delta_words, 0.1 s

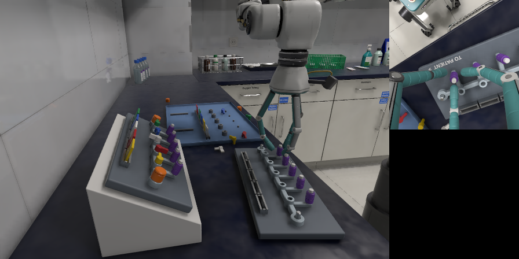R 211 275 537, 0 100 0, -80 0 -60, 27, tips 0 -20 199, 17 10 199, -17 10 199. Base. Camera 326, -1 38 92, 100 2 0

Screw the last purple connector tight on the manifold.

R right 0 tipaway 0 close 6t500505500i496498500m504497500
